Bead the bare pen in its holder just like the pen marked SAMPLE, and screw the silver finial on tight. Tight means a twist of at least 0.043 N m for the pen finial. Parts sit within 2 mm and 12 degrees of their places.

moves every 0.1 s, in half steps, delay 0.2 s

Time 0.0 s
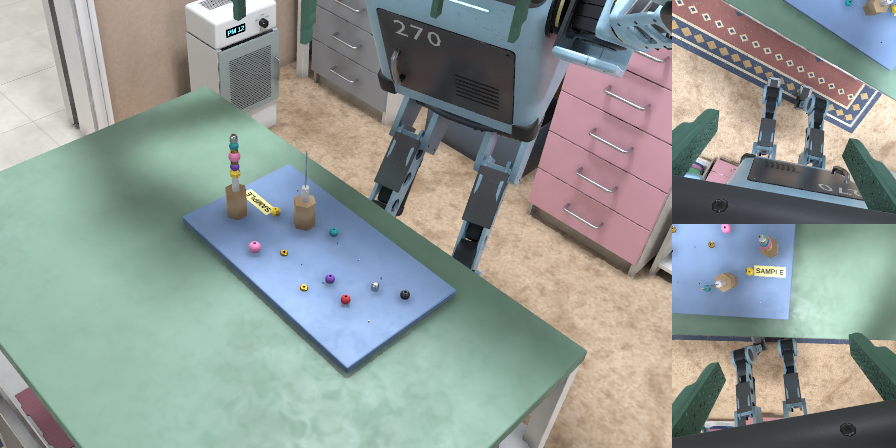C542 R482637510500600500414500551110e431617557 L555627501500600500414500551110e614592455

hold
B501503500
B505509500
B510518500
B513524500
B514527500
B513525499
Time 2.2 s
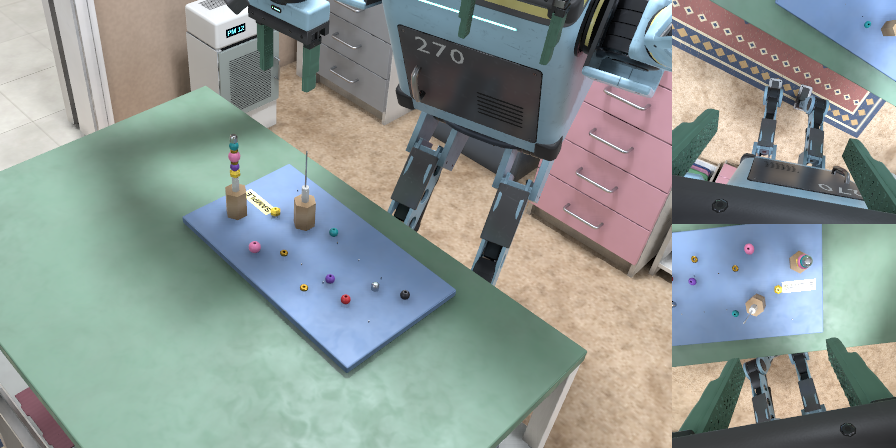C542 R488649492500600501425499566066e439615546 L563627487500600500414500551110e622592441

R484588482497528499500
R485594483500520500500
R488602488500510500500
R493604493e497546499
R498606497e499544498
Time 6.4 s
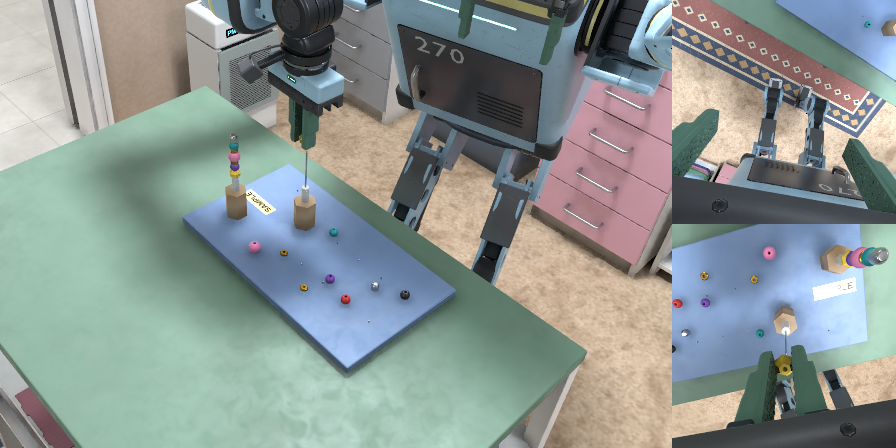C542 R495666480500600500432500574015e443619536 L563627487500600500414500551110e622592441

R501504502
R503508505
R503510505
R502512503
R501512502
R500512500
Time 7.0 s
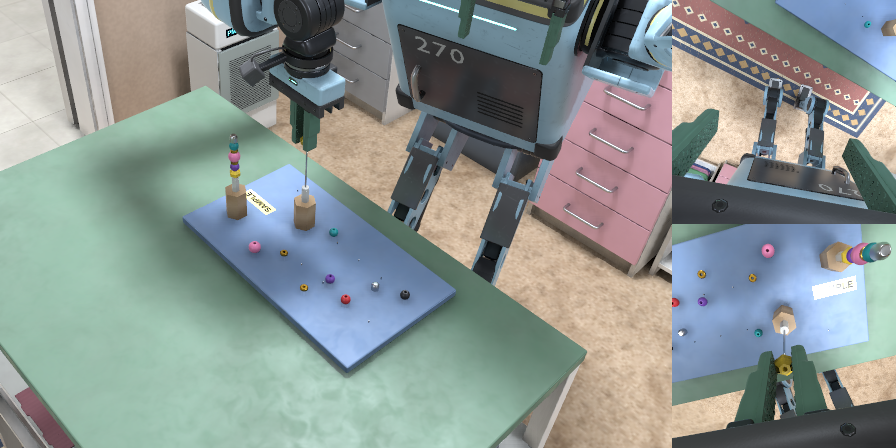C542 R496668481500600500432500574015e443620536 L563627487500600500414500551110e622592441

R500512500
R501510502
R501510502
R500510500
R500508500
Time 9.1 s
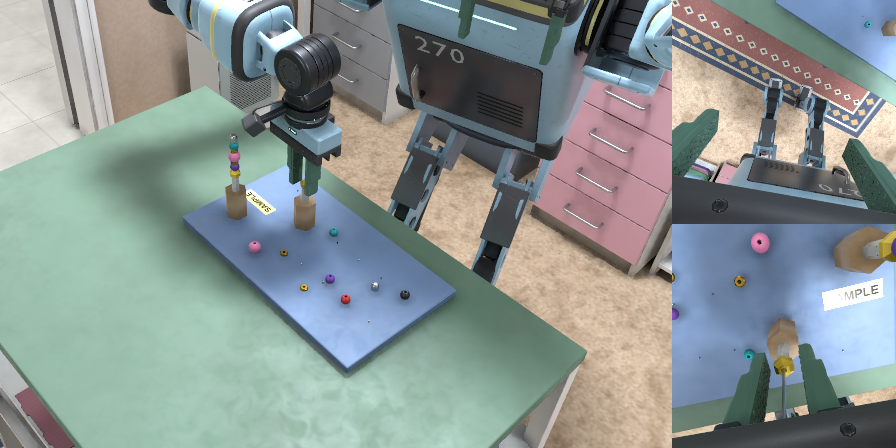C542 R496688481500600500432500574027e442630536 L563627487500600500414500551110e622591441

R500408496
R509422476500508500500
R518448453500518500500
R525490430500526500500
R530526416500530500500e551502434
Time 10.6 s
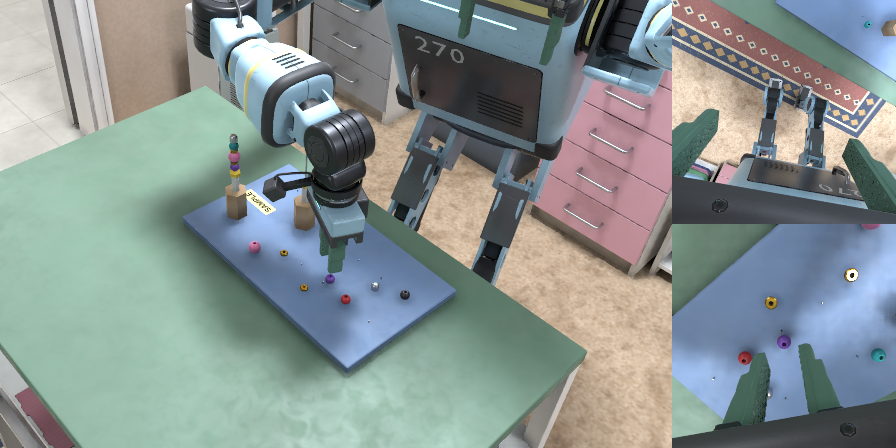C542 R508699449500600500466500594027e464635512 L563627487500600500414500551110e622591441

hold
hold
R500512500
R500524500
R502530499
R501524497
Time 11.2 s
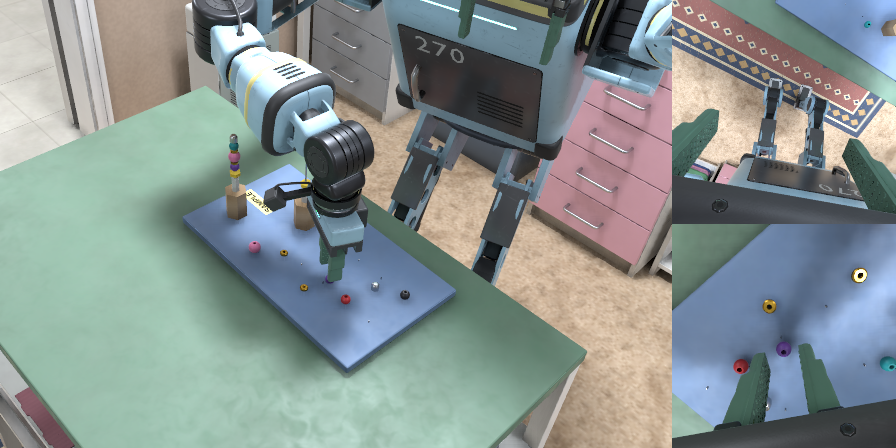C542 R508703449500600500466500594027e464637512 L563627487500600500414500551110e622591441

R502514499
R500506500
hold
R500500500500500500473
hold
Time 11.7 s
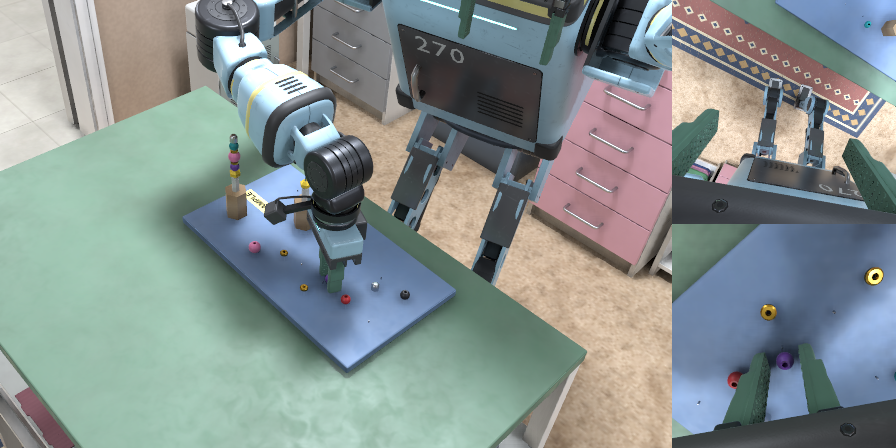C542 R508708449500600500466500594027e465640512 L563627487500600500414500551110e622591441

hold
hold
hold
hold
R498474504
R495448510
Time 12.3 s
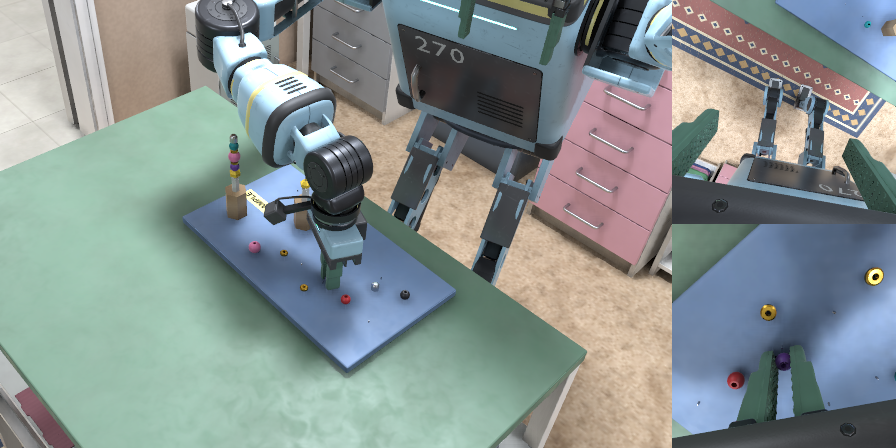C542 R508708449500600500466500594013e465640512 L563627487500600500414500551110e622591441

R490426525
R485416540e465448526
R482410551
R482412558
R477416561
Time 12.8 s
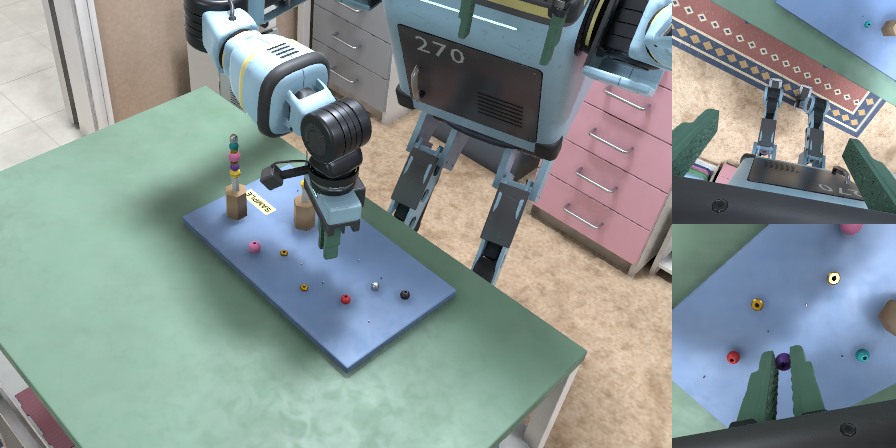C542 R506694454500600499466501594012e459632516 L563627487500600500414500551110e622592441

R474420561
R473428566
R472440569
R475470562
R481496549
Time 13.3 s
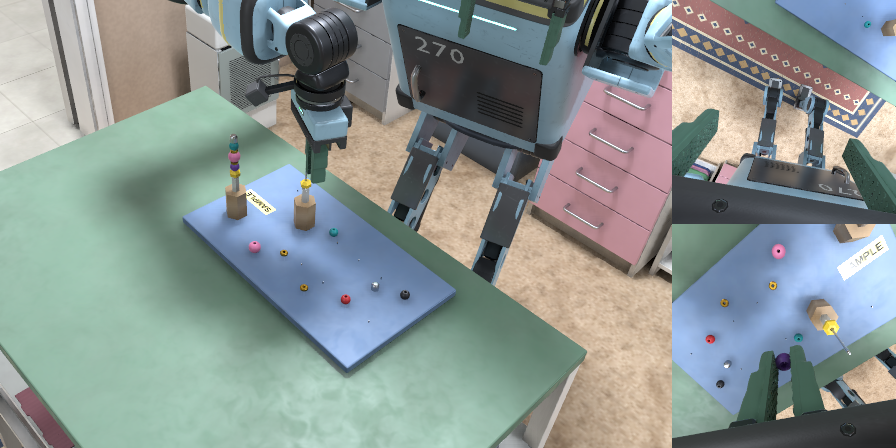C542 R500671471500600499466501594012e448620528 L563627487500600500414500551110e622592441

R491504527
hold
R500500500
hold
hold
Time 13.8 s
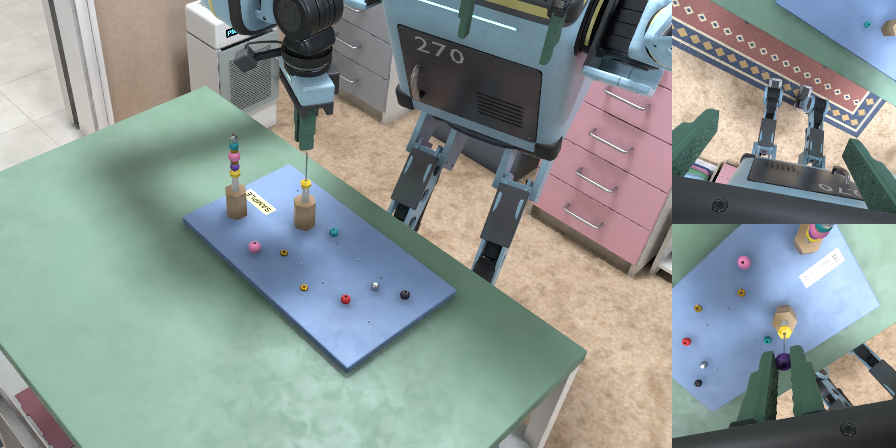C542 R496668481500600500466500594012e443619537 L563627487500600500414500551110e622592441

R503504501
R506506501e502494499
R506508501
R504508500
R503512501
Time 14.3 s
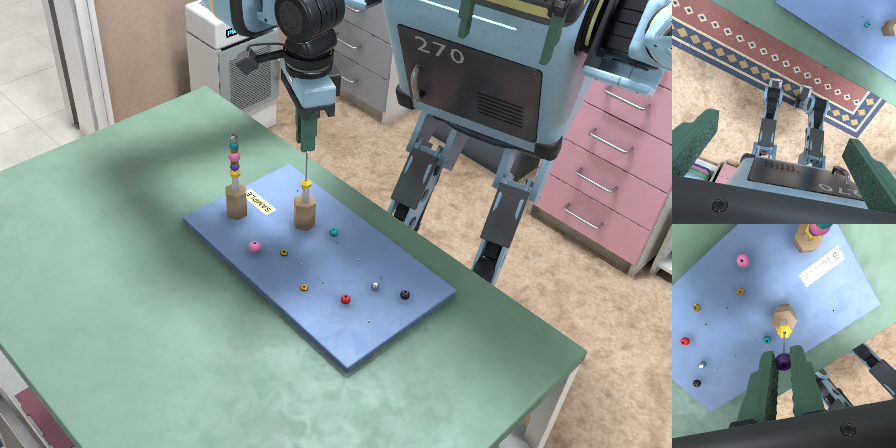C542 R496669481500600500466500594012e443619537 L563627487500600500414500551110e622591441

R501512502
R500512500
R500510500
R500506500
R500504500
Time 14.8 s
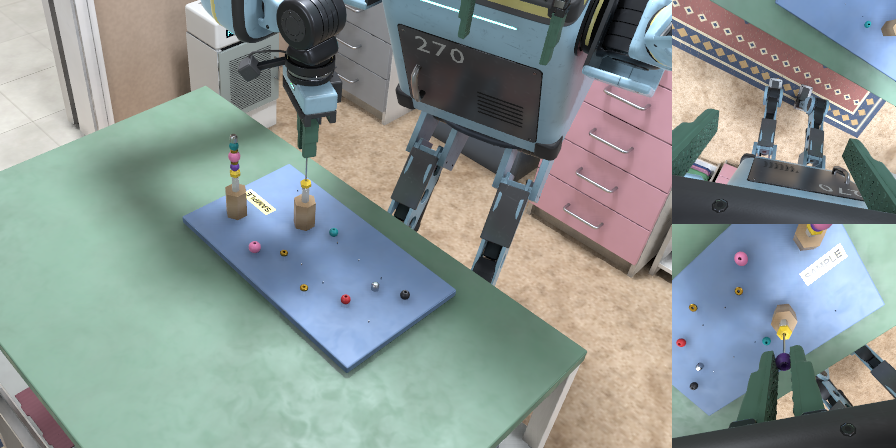C542 R497672481500600500466500594012e443620537 L563627487500600500414500551110e622591441

hold
hold
R500502500
R500514500
R500530500
R500542500
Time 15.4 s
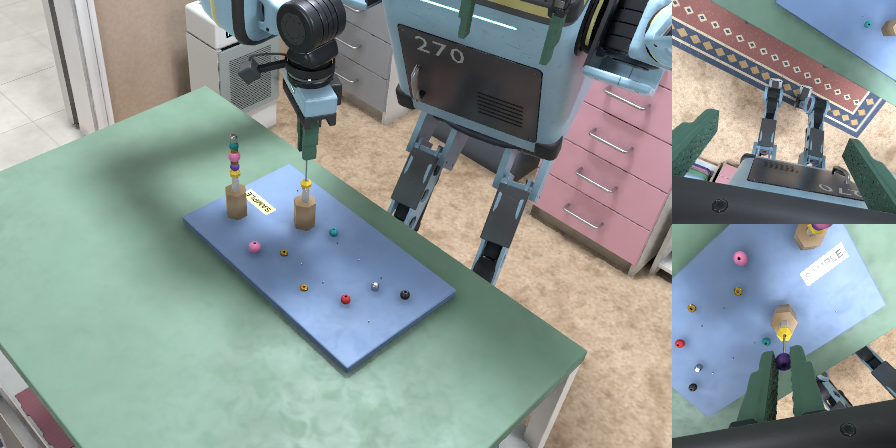C542 R497673481500600500466500594012e443621536 L563627487500600500414500551110e622591441

R501546502
R501540502
R500532500500500500514
R500518500500500500512
R500506500
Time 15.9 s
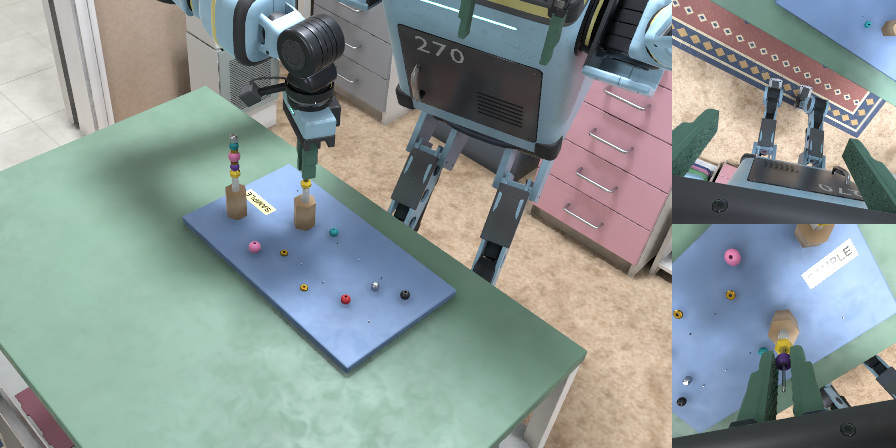C542 R497683482500600500466500594012e442626536 L563627487500600500414500551110e622591441

hold
hold
hold
R500474500
R502446499
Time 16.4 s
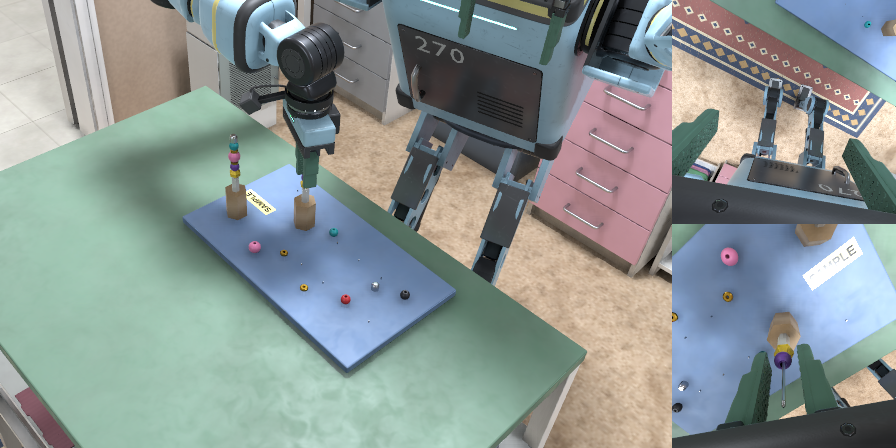C542 R497685482500600500466500594024e442628536 L563627487500600500414500551110e622591441

R500422496e506452499
R497414488
R488438461
R476478435
R470526429
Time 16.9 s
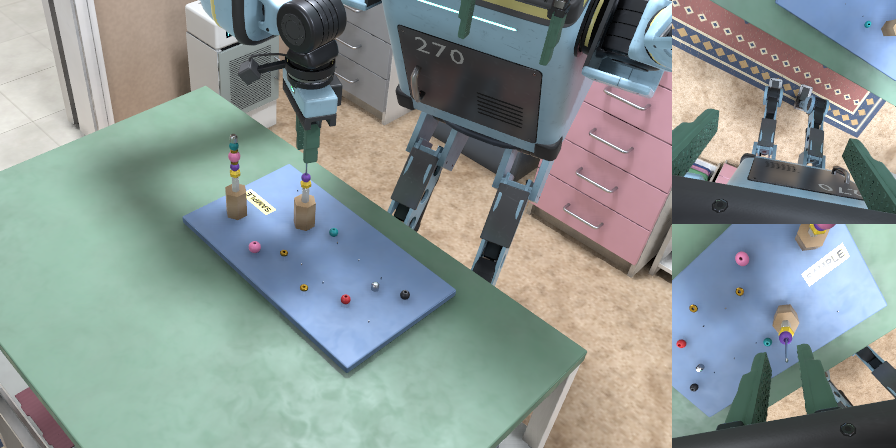C542 R497670480500600500466500594024e443619536 L563627487500600500414500551110e622592441

R474562439
R481586458
R488598472
R494604487
R500600496e502542496
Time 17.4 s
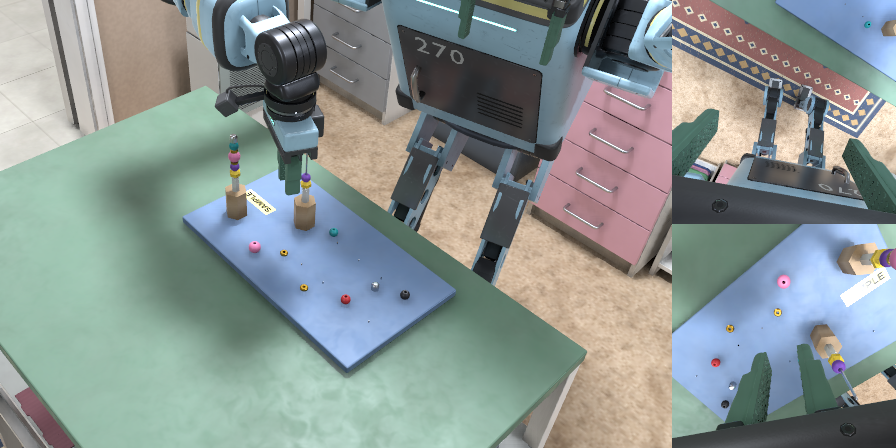C542 R491678465500600501466500594024e447624528 L563627487500600500414500551110e622592441

R502582499
R502560499
R501534502
hold
hold
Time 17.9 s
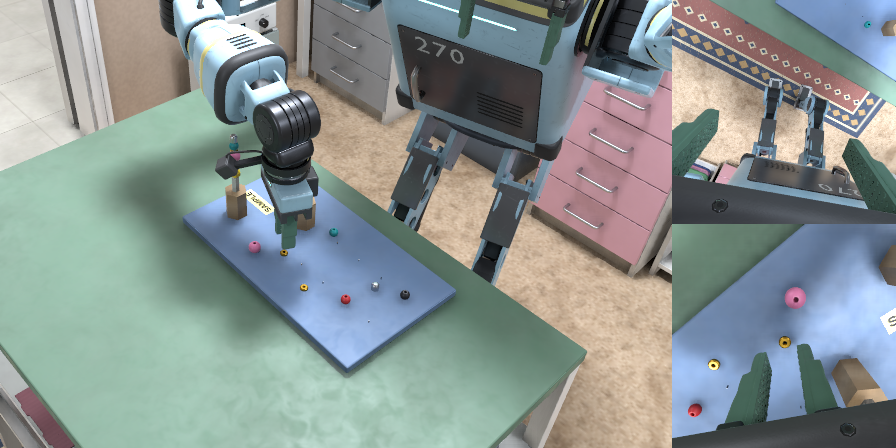C542 R490701463500600500466500594024e449636527 L563627487500600500414500551110e622592441

R500500500
R500502500
R500512500
R498522501
R498528501
R497526499
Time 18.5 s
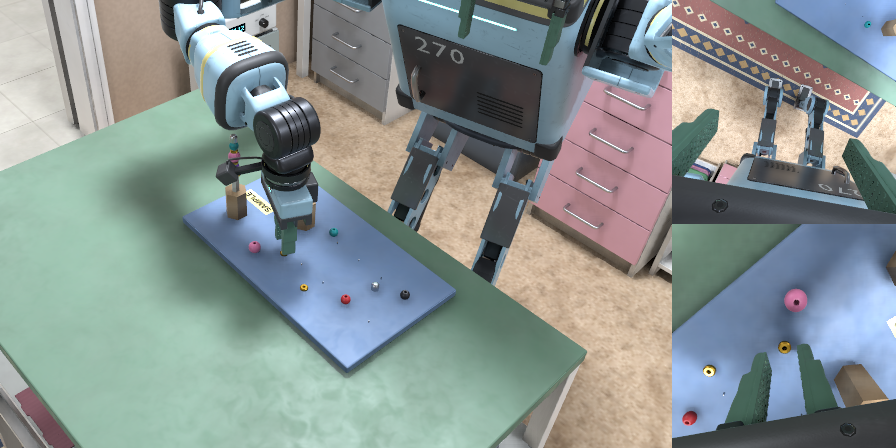C542 R490704463500600500466500594024e448637527 L563627487500600500414500551110e622592441

R498516501
R500504500
hold
R500502500500500500475
hold
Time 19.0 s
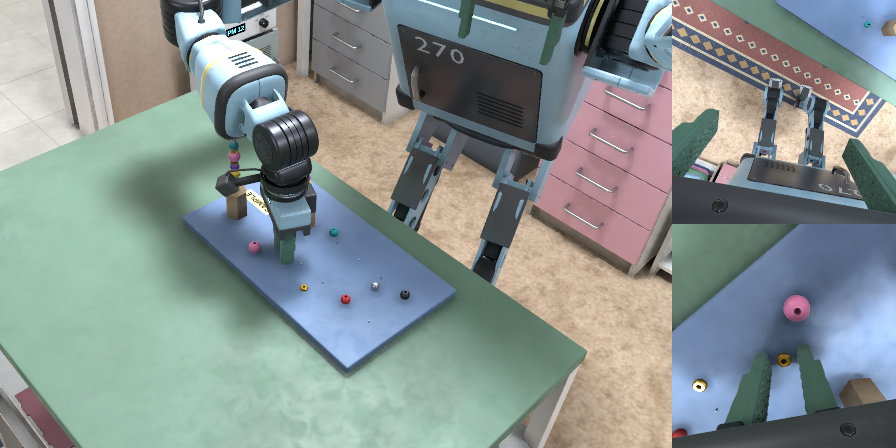C542 R490708463500600500466500594025e449639527 L563627487500600500414500551110e622592441

hold
hold
hold
hold
R500472500
R501438502
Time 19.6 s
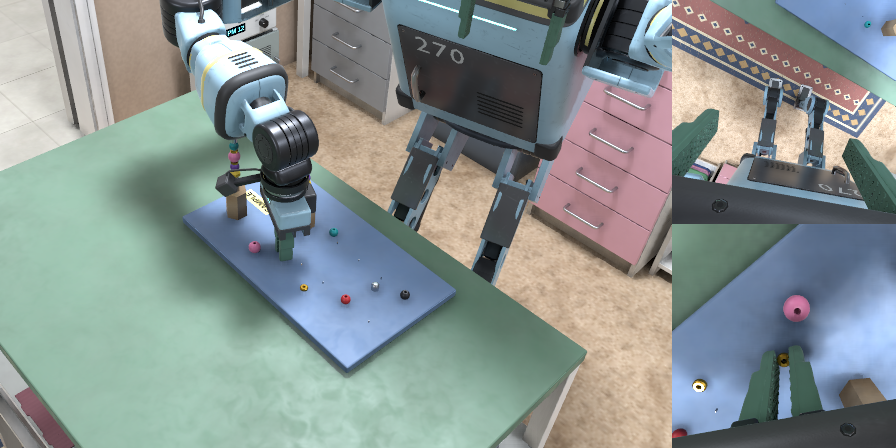C542 R490708463500600500466500594011e449639527 L563627487500600500414500551110e622592441

R503410505
R507400515
R506394522
R507396531e492440517
R516404544
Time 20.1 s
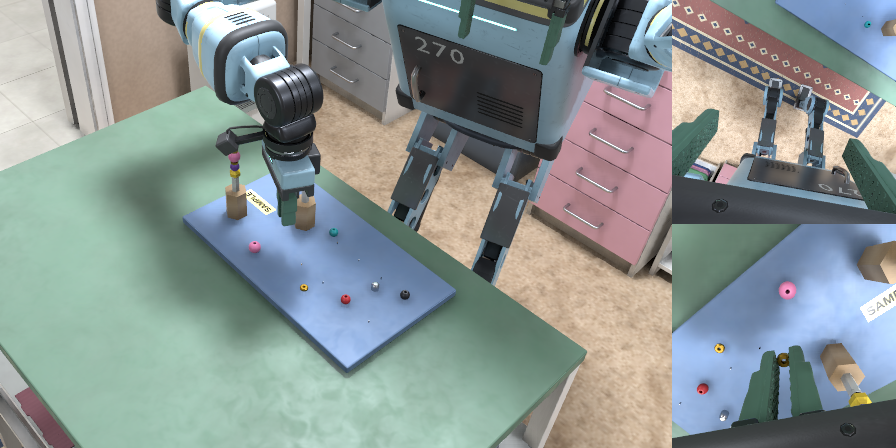C542 R491688465500600499466501594011e447631529 L563627487500600500414500551110e622592441

R521418557
R521450557
R518478552
R512494530
hold
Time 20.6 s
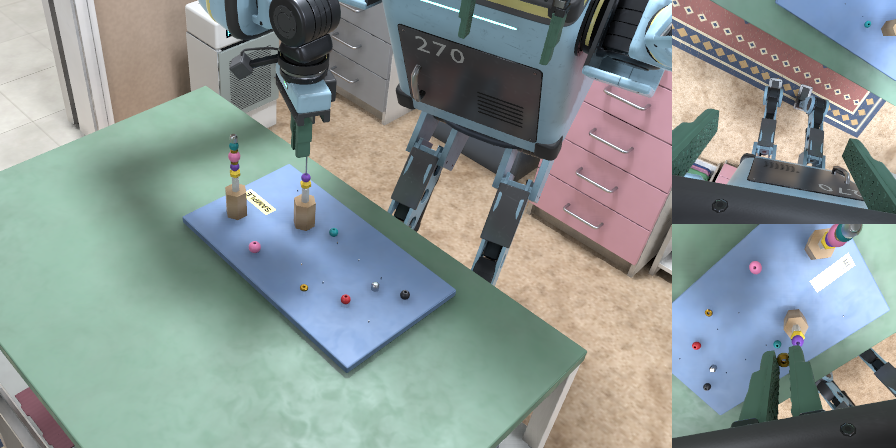C542 R495668478500600499466501594011e444619535 L563627487500600500414500551110e622592441

R500502500
R500502500
hold
R504504502
R507506503
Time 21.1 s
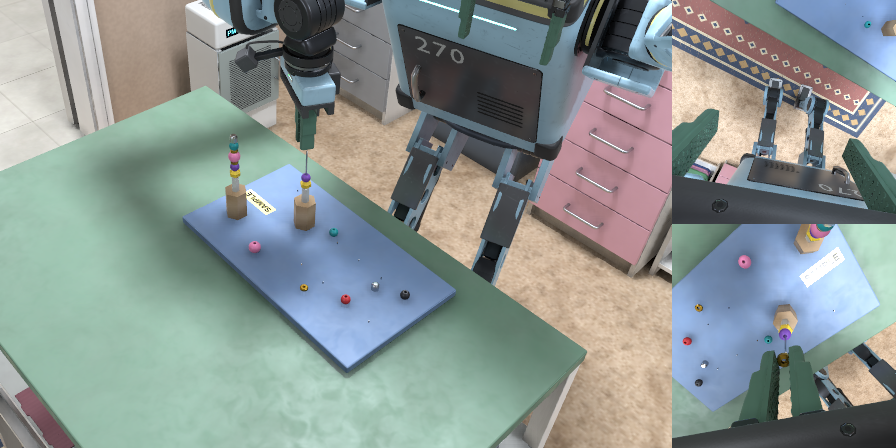C542 R496668481500600500466500594011e443618537 L563627487500600500414500551110e622592441

R506508501
R503508501
R500510500
R500510500
R500510500
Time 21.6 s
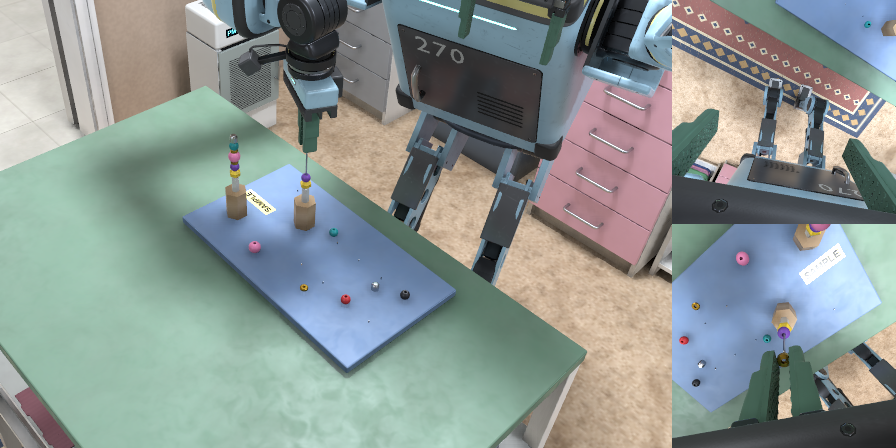C542 R497669481500600500466500594011e443619536 L563627487500600500414500551110e622591441

R500508500
R500508500
R500508500
hold
R500502500
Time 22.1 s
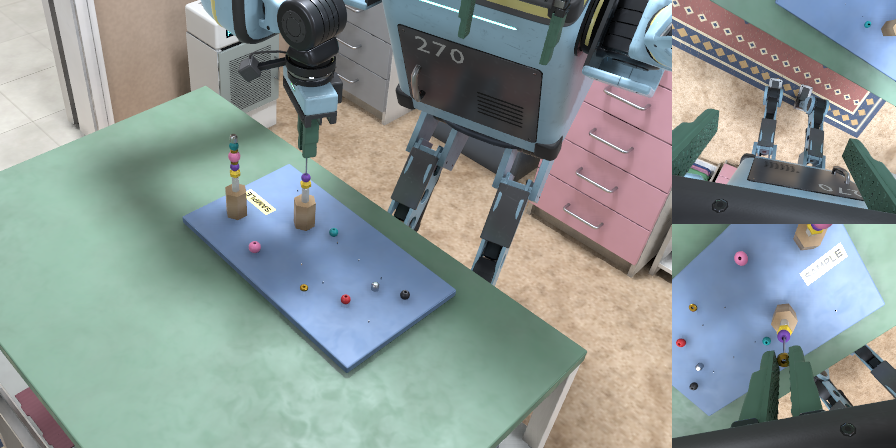C542 R497672481500600500466500594011e443620536 L563627487500600500414500551110e622591441

hold
hold
R501520497
R501540497
R500546500
R499540503500500500515
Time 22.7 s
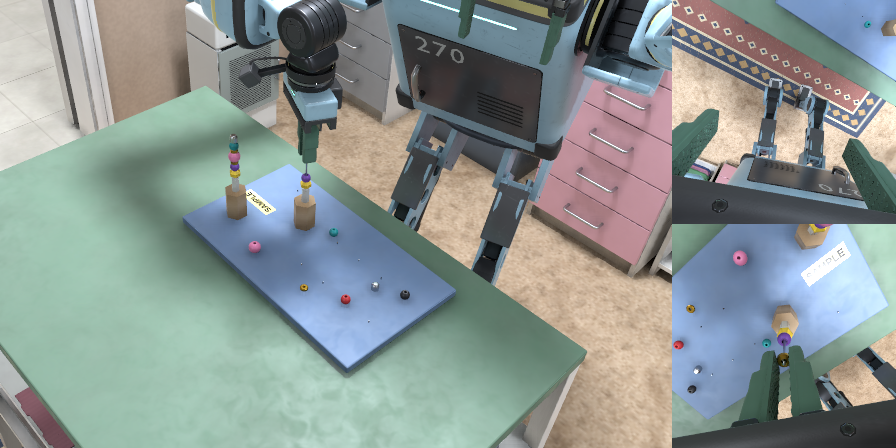C542 R497675481500600500466500594011e443622536 L563627487500600500414500551110e622591441

R499524503
hold
hold
hold
hold
R499472498
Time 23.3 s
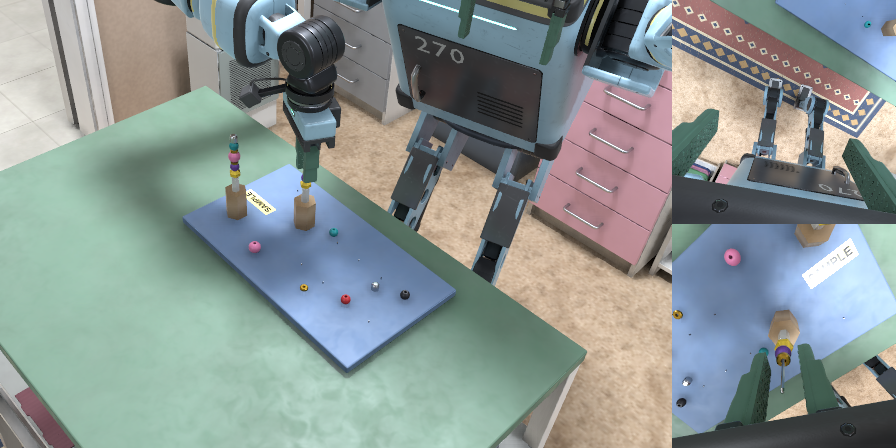C542 R497682481500600500466500594026e442626536 L563627487500600500414500551110e622591441

R498442497500500500505e503466501
R488428488e504456502
R475438478
R461492463
R453552454
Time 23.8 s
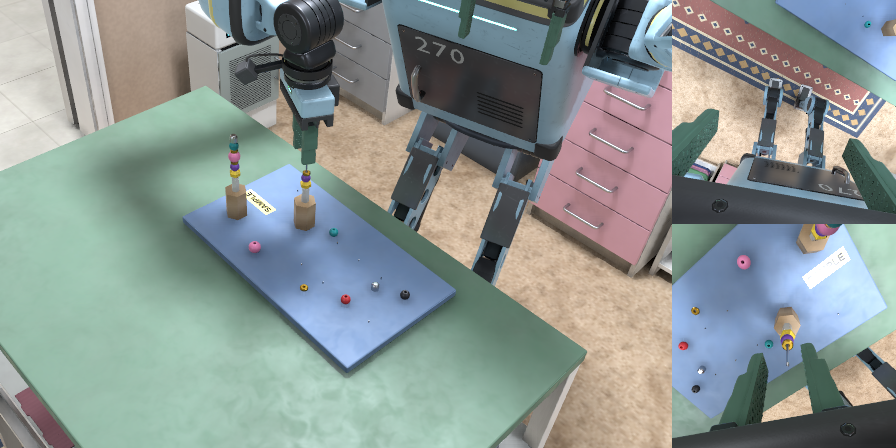C542 R495670480500600500466500594031e443620536 L564627487500600500414500551110e622592441

R448584454
R449588456
R457592461
R466592467
R477582479
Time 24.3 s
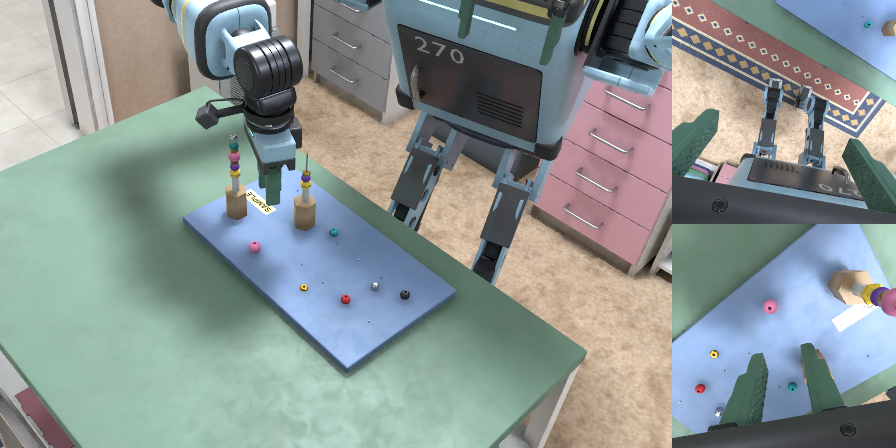C542 R482686468500600501467499594031e443627535 L563627487500600500414500551110e622592441

R489564490
R496536498e502510496
hold
hold
hold
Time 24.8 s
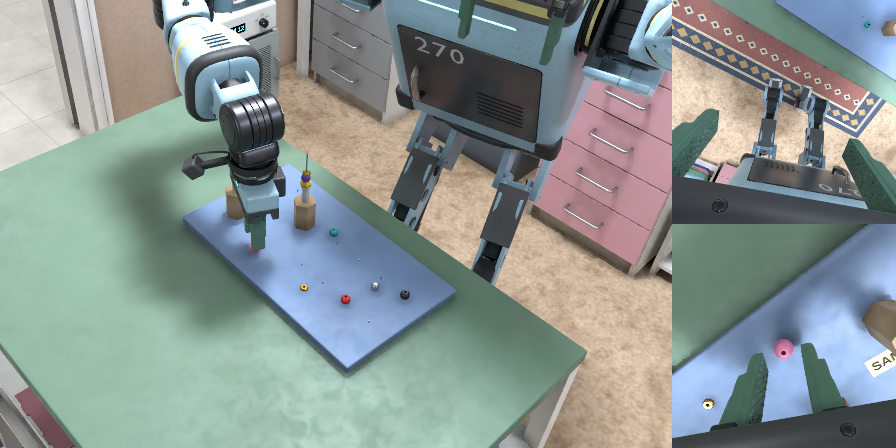C542 R478702464500600500466500594031e444636532 L563627487500600500414500551110e622592441

R500512500
R502524499
R502528499
R500524500
R500514500
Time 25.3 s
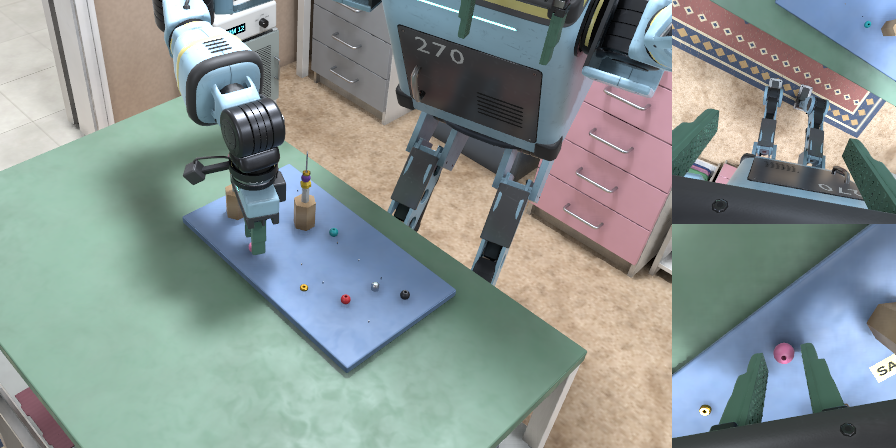C542 R478705464500600500466500594031e445637532 L563627487500600500414500551110e622592441

R500504500
hold
R500500500500500500469
hold
hold
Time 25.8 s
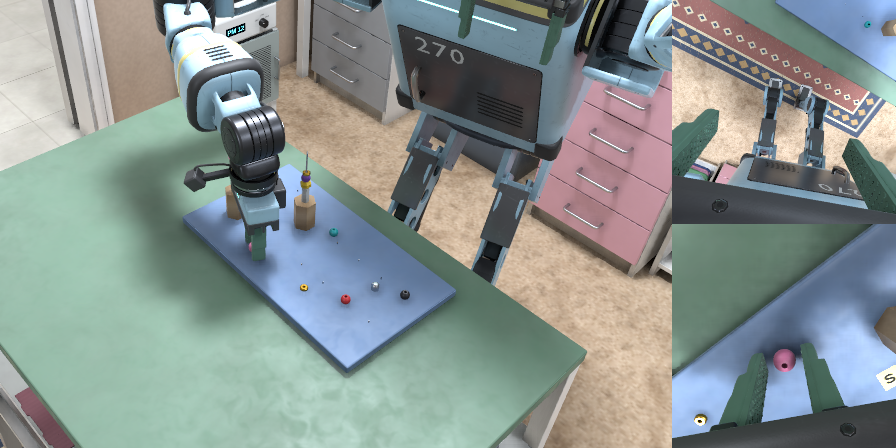C542 R478708464500600500466500594028e445639532 L563627487500600500414500551110e622592441

hold
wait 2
R502480503500488500500
R506456506500476500500
R510434508500470500500
R516422514500470500500
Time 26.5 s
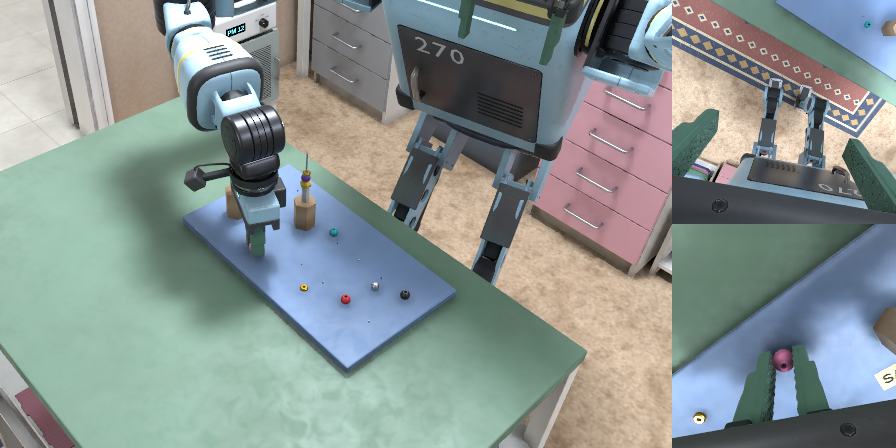C542 R479706464500600500463500593017e445638532 L563627487500600500414500551110e622592441

R523414521500472500500
R528412527500474500500
R529410529502478499500
R532412529503480501500e500450507
R538418535503478501500
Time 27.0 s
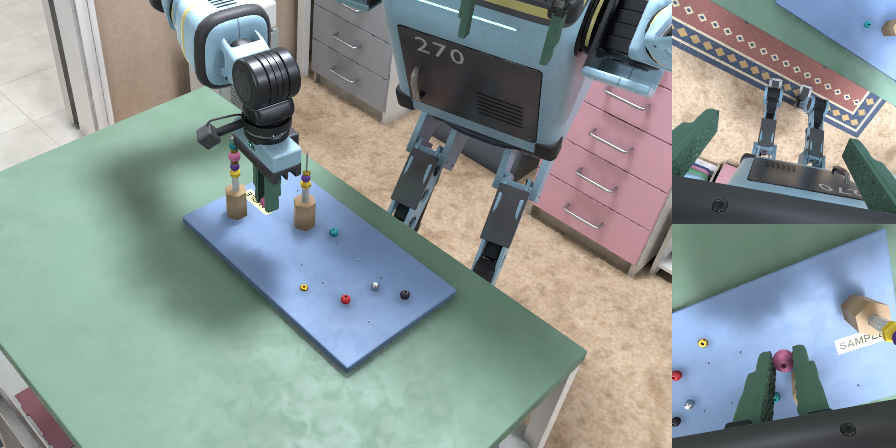C542 R484685469500600499440501580017e443628535 L563627487500600500414500551110e622592441

R542430538500478500500
R540464534500482500500
R535494530502490499500
R520506518502496499500
hold
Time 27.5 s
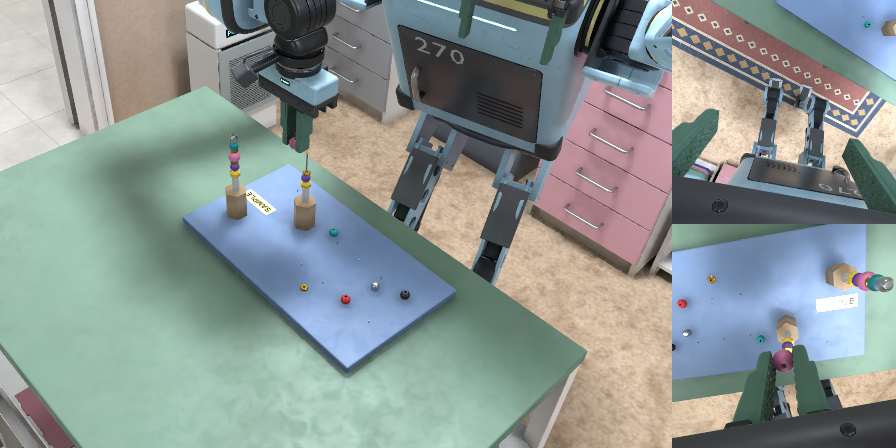C542 R494666478499600499426500567017e443618536 L563627487500600500414500551110e622592441

hold
hold
R501502502
R505506504
R505508504
R503508505
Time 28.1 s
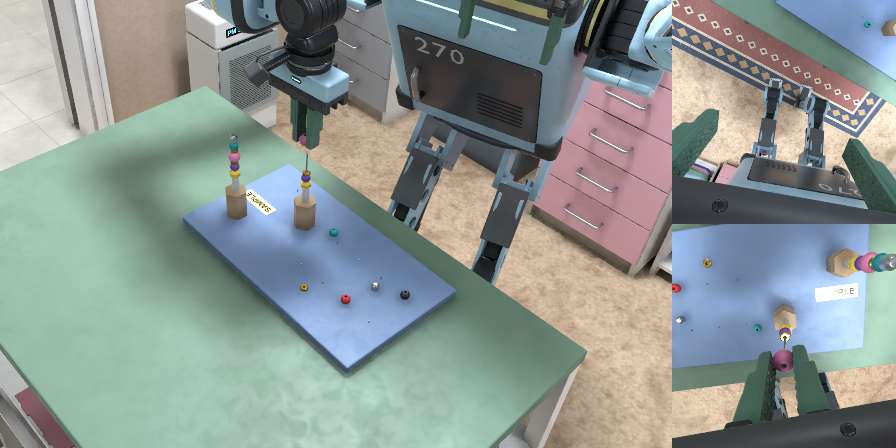C542 R496667480500600500424500565017e443618536 L563627487500600500414500551110e622592441

R502508503
R501510502
R500510500
R500510500
R500510500
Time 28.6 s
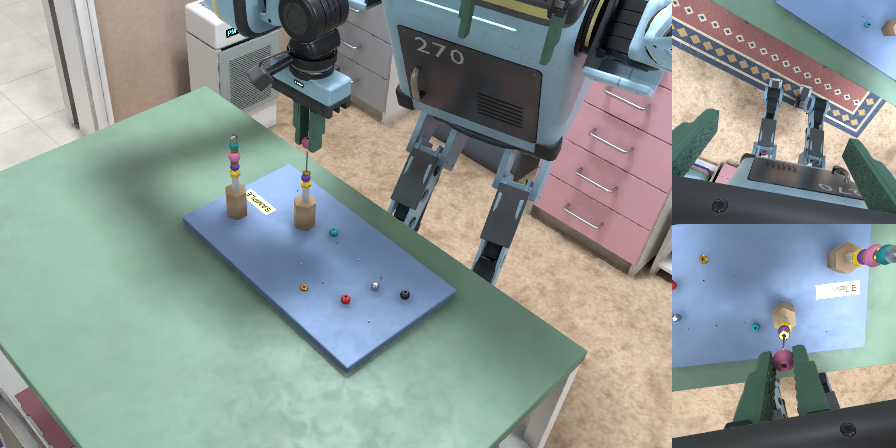C542 R497669481500600500424500565017e443620536 L563627487500600500414500551110e622592441

R498510501
R498508501
hold
R502502499
hold
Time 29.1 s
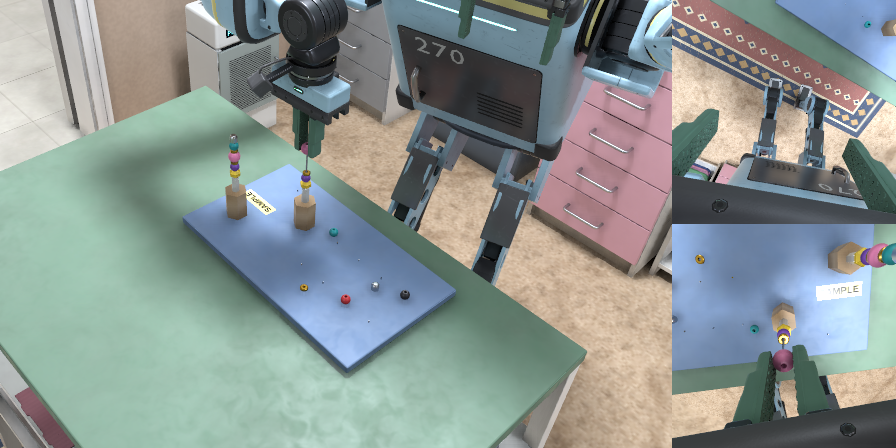C542 R497672482500600500424500565017e443621536 L563627487500600500414500551110e622592441

R500500500
R498506501
R498520501
R500536500
R500540500e497514502
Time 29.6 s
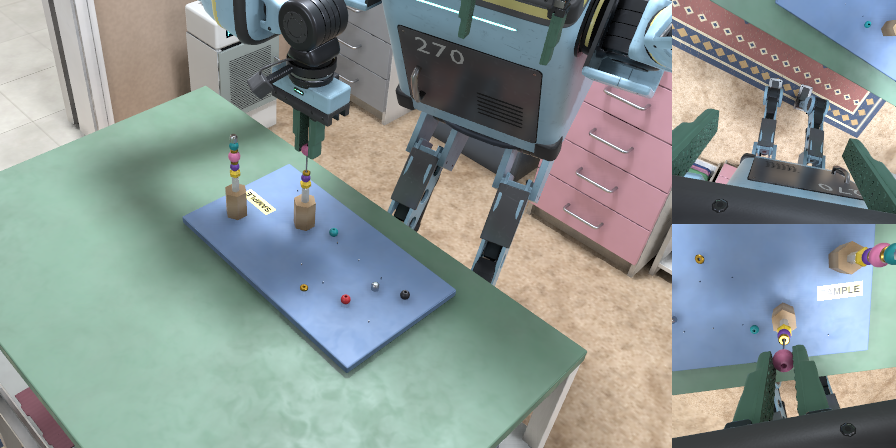C542 R497672482500600500424500565017e443621536 L563627487500600500414500551110e622592441

R501536502500498500515
R501520502500498500512
R502506499500500500500
hold
hold
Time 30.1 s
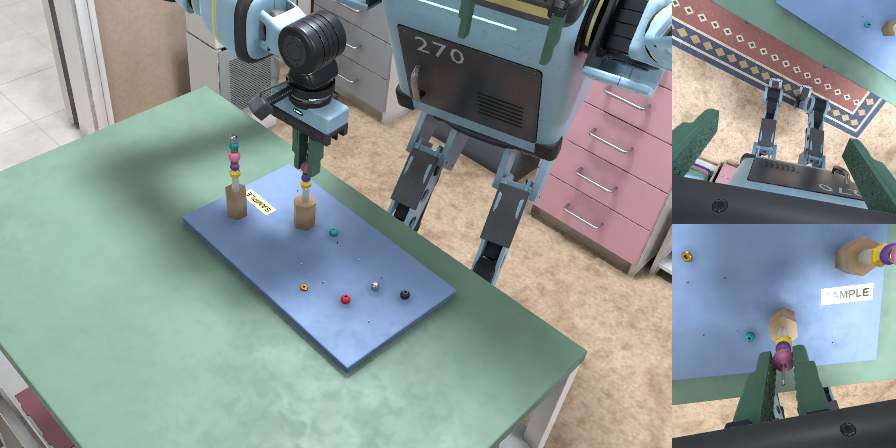C542 R497680482500600500424500565017e442625536 L563627487500600500414500551110e622592441

hold
hold
hold
hold
hold
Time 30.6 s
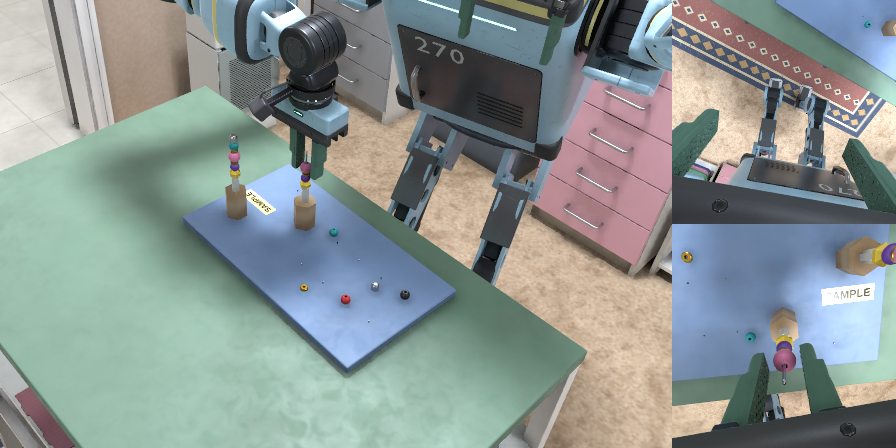C542 R497681482500600500424500565029e443625536 L563627487500600500414500551110e622592441

R498476501500498500503
R499450498500496500495
R499428487500494500500
R501426471500490500500
R503456444500490500500
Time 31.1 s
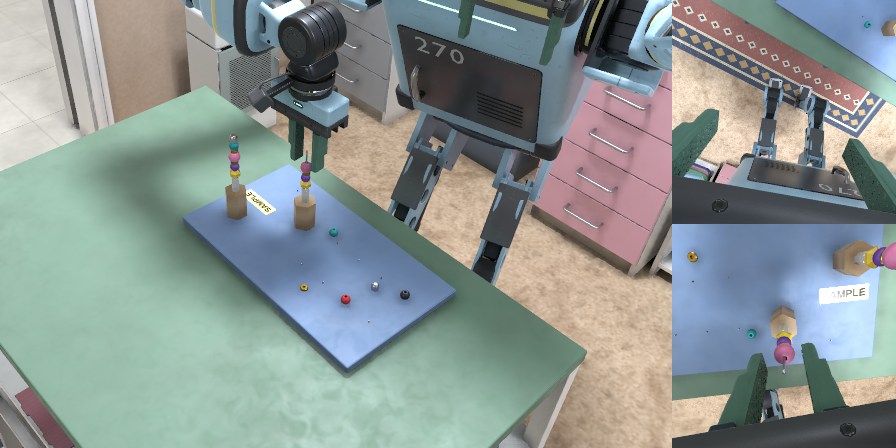C542 R497675481500600500423500564029e443623536 L563627487500600500414500551110e622592441

R505498420500490500500
R503524409500490500500e541508444
R499534411500490500500
R500546416498490501500
R499562423498492501500
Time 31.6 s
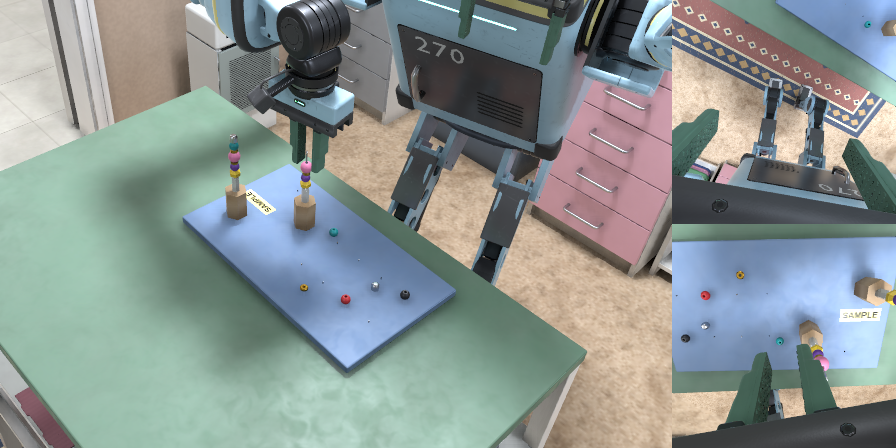C542 R498668465500600501418500557024e450619526 L563627487500600500414500551110e622591441

R501574436498494501500
R501584452
R499592472
R500594488
R499580498
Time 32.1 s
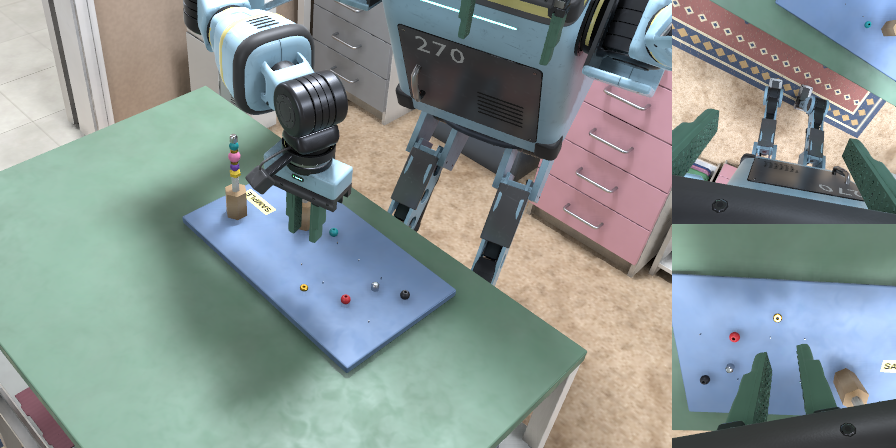C542 R498685446500600501414499551024e461628514 L563627487500600500414500551110e622591441

R498558501
R500530500
hold
R500502500
hold
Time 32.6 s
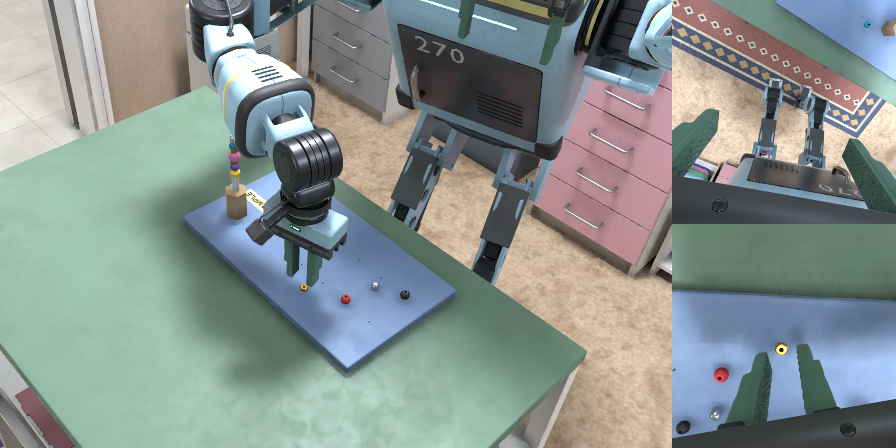C542 R498702445500600500414500551024e463638513 L563627487500600500414500551110e622591441

hold
hold
R501510502
R502522503
R502528503
R503524501
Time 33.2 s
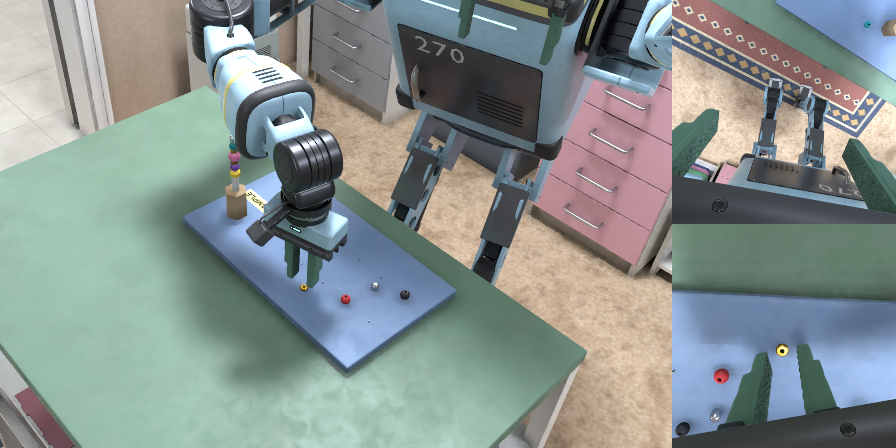C542 R498703445500600500414500551024e463638513 L563627487500600500414500551110e622591441

R502514499
hold
hold
R500500500500498500476
hold
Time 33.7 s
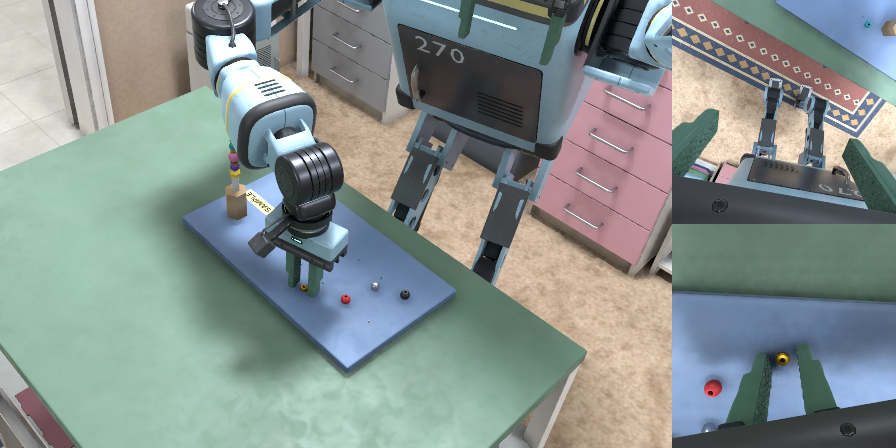C542 R498708445500600500414500551024e463641513 L563627487500600500414500551110e622591441

hold
hold
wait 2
R499472503
R501442509
R502418522
